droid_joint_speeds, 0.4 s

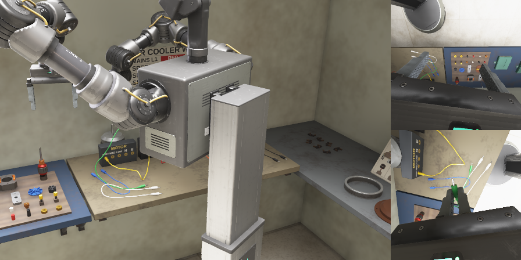R joints 108 9 -116 104 -71 12 91, 491 -113 278, 1 -11 -99, -100 -2 0, 11. L joints 154 45 -121 134 -73 42 133, 359 303 506, 0 0 -100, 64 77 0, 110. Torso joints 864. Base. Camera -736 1063 969, 55 -74 -39, -80 -60 2

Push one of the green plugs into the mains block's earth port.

[0.66, -0.05, 0.01, 0.11, 0.01, 0.47, -0.94, 0.94, 0.00, 0.00, 0.00, -0.01, 0.00, 0.00, 0.00, 0.00, -0.001, 0.000, 0.000, 0.000]
